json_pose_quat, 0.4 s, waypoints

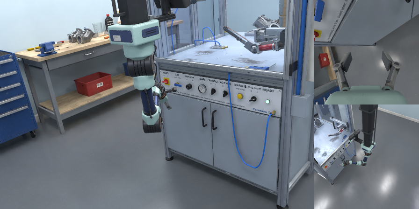R 432 297 686, 64 27 -72, -36 -72 -60, 81. Base. Camera -841 -997 1437, 62 68 -38, 70 -70 -12
{"arm": {"position": [0.432, 0.297, 0.686], "rotation": [0.246, -0.882, 0.285, -0.284], "gripper": 0.081}, "base": [0.000, 0.000, 0.000]}

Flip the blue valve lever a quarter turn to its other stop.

{"arm": {"position": [0.461, 0.310, 0.703], "rotation": [0.315, -0.797, 0.364, -0.364], "gripper": 0.067}}
